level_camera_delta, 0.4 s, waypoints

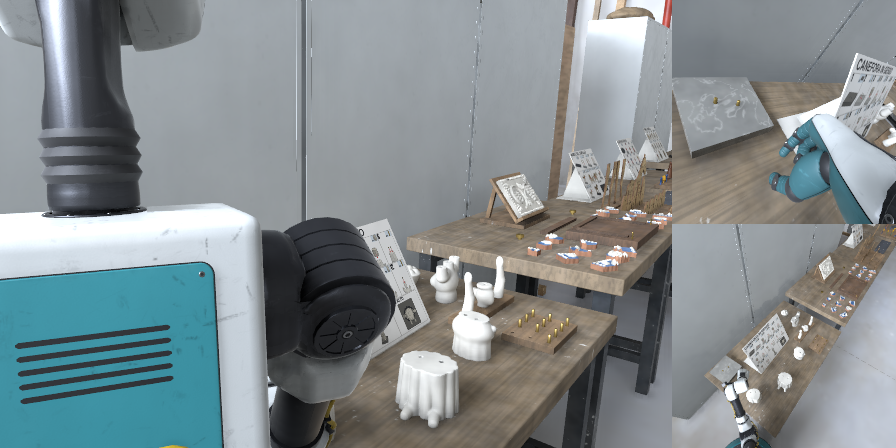R -132 453 972, -13 99 4, -2 -4 100, 12, tips 15 27 125, 15 66 126, 6 42 73, -10 40 65, -21 39 59. Base. Camera 585, 0 22 97, 100 -1 0

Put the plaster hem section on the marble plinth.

R644487469504541497501t500499500i500500500m500501501r500500500l500500500 B500500500
